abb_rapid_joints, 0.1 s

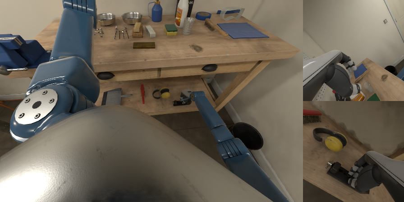R joints 44 -3 -60 49 36 -42 0, 799 181 295, 0 0 -100, 72 70 0, 5, tips 21 53 176, 33 78 179, 9 80 178, -15 61 79, -31 60 72. L joints 97 52 -25 71 104 -104 -20, 666 466 1257, 23 -33 -91, -53 75 -41, 54, tips 21 -28 177, 34 -104 178, 9 -104 178, -14 -57 94, -30 -55 84. Torso joints 81. Camera 116 49 1183, 45 36 -82, 62 -78 0
T_ROB_R: MoveAbsJ [43.9,-3.0,-59.8,48.8,36.1,-41.9,-0.2], vmax, fine, tool0;
T_ROB_R: g_MoveTo 4.7;
T_ROB_R: Set_thumb [21.3,53.1,175.9];
T_ROB_R: Set_index [33.3,78.1,178.7];
T_ROB_R: Set_middle [8.7,79.9,177.9];
T_ROB_R: Set_ring [-14.6,61.0,79.2];
T_ROB_R: Set_little [-31.2,59.5,72.3];
T_ROB_L: MoveAbsJ [97.4,52.5,-25.1,71.5,103.9,-104.3,-20.2], vmax, fine, tool0;
T_ROB_L: g_MoveTo 54.4;
T_ROB_L: Set_thumb [21.2,-28.4,177.0];
T_ROB_L: Set_index [33.5,-104.1,178.1];
T_ROB_L: Set_middle [9.0,-104.1,177.9];
T_ROB_L: Set_ring [-14.1,-56.9,93.9];
T_ROB_L: Set_little [-30.3,-55.4,84.5];
Set_torso [80.7];

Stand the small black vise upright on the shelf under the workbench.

T_ROB_R: MoveAbsJ [44.6,-2.5,-61.4,49.1,37.0,-41.5,0.9], vmax, fine, tool0;
T_ROB_R: g_MoveTo 0.0;
T_ROB_R: Set_thumb [23.9,75.9,167.1];
T_ROB_R: Set_index [30.4,64.2,172.3];
T_ROB_R: Set_middle [7.9,68.4,171.8];
T_ROB_R: Set_ring [-14.5,60.8,79.0];
T_ROB_R: Set_little [-30.6,59.4,72.4];
T_ROB_L: MoveAbsJ [97.3,52.5,-25.1,71.6,103.9,-104.3,-20.1], vmax, fine, tool0;
T_ROB_L: g_MoveTo 54.5;
T_ROB_L: Set_thumb [21.3,-28.9,177.0];
T_ROB_L: Set_index [33.5,-103.5,178.1];
T_ROB_L: Set_middle [8.9,-104.4,177.9];
T_ROB_L: Set_ring [-14.2,-57.0,93.3];
T_ROB_L: Set_little [-30.7,-56.1,83.9];
